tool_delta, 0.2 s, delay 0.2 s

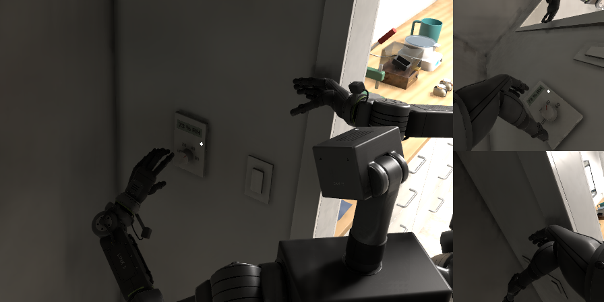R 181 574 1183, -93 32 18, 13 -18 98, 81, tips 13 -10 103, 18 89 104, 3 89 105, -11 90 102, -24 88 86. L -91 890 1374, 56 1 83, -15 98 9, 81, tips 12 9 104, 18 -86 105, 3 -88 105, -10 -85 102, -23 -84 88. Camera 2081, 4 51 86, 100 -7 0

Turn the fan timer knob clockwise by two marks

R500500500500500500500 L499500443500500500500t500502500i500497499m500499500r500495500l499496498
